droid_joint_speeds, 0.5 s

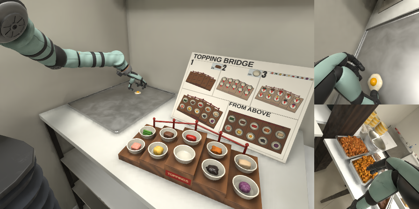R joints 80 83 -64 141 -143 94 -127, 389 -209 284, 0 0 -100, 100 0 0, 81, tips 13 -10 103, 18 89 104, 3 89 105. L joints -35 48 46 68 95 -57 -17, 99 761 27, 0 0 -100, -84 -55 0, 32, tips 13 -9 93, 13 -70 92, 5 -36 62. Torso joints 325. Base. Camera 448 -19 394, -25 84 -48, 96 29 1

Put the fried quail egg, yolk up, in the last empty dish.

[0.00, 0.00, 0.00, 0.00, 0.00, 0.00, 0.00, 0.00, 0.000, 0.000, 0.000, 0.000, 0.000, 0.000, 0.000, 0.000, 0.000, 0.01, 0.00, 0.00, -0.02, 0.00, 0.00, -0.02, 0.68, 0.000, -0.008, -0.005, 0.001, 0.009, -0.006, 0.000, 0.000, -0.003, 0.000, 0.000, 0.000, 0.000]
